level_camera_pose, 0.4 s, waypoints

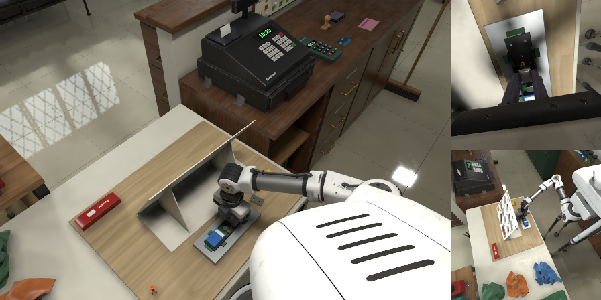R 17 940 524, 0 100 0, 75 0 -67, 23. Base. Camera 1004, 0 75 66, 100 0 0
R504735381500600500575500433023 B500500500

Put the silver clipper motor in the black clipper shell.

R504737380500600500575500434038
